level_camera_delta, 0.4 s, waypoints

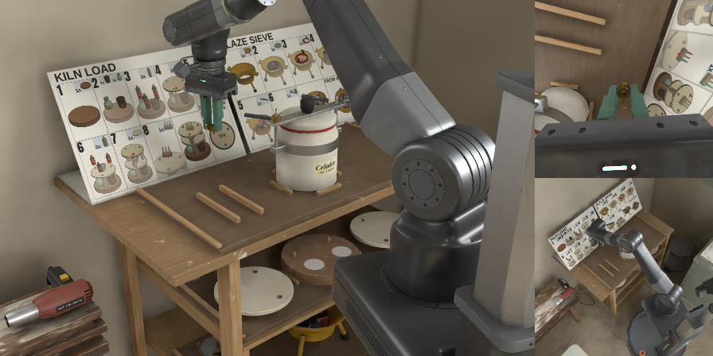R -128 509 1365, 0 100 0, -83 -1 55, 18. Base. Camera 1473, 0 43 90, 100 1 0

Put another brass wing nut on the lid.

R625434521500460499482 B500500500
